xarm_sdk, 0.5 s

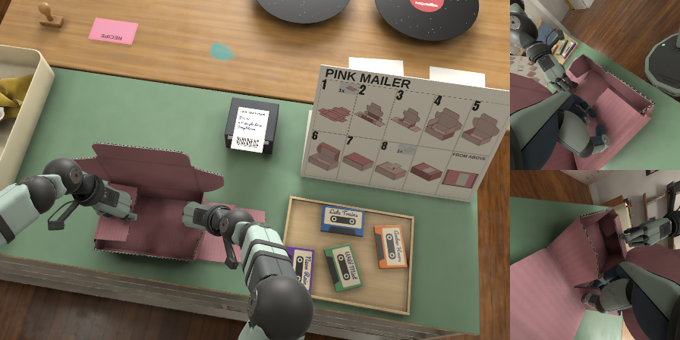R 548 -140 33, 37 -4 -93, 15 99 2, 0, tips 13 31 105, 18 42 105, 4 43 105, -11 45 102. L 534 47 76, 3 24 -97, 10 97 24, 9, tips 14 -24 90, 14 -56 92, 6 -36 63, -8 -34 55. Base. Camera 224 -263 1100, 38 0 -92, 1 -100 1
right.set_servo_cartesian([547.6, -140.2, 33.5, 178.5, 21.9, 170.6])
right.set_gripper_position(0)
right.move_thumb(13.5, 30.6, 104.6)
right.move_index(17.8, 41.7, 105.0)
right.move_middle(4.1, 43.5, 104.6)
right.move_ring(-10.9, 45.4, 102.1)
left.set_servo_cartesian([534.1, 46.9, 76.5, 166.1, 0.0, 173.9])
left.set_gripper_position(95)
left.move_thumb(14.3, -24.4, 90.2)
left.move_index(14.4, -55.8, 91.5)
left.move_middle(5.6, -36.1, 62.7)
left.move_ring(-8.4, -33.6, 55.2)
base.move(0.0, 0.0, 0.0)

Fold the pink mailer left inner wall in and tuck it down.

right.set_servo_cartesian([547.9, -140.4, 32.7, 178.5, 21.9, 170.5])
right.move_thumb(15.4, 38.5, 102.4)
right.move_index(16.9, 36.8, 102.9)
right.move_middle(4.2, 39.8, 102.7)
right.move_ring(-10.8, 44.3, 101.6)
left.set_servo_cartesian([538.3, 54.2, 81.0, 166.1, -0.1, 173.9])
left.set_gripper_position(480)
left.move_thumb(13.1, -2.6, 98.3)
left.move_index(11.9, -90.4, 96.0)
left.move_middle(5.6, -36.1, 62.8)
left.move_ring(-8.4, -33.6, 55.3)
base.move(0.1, 0.0, 0.0)
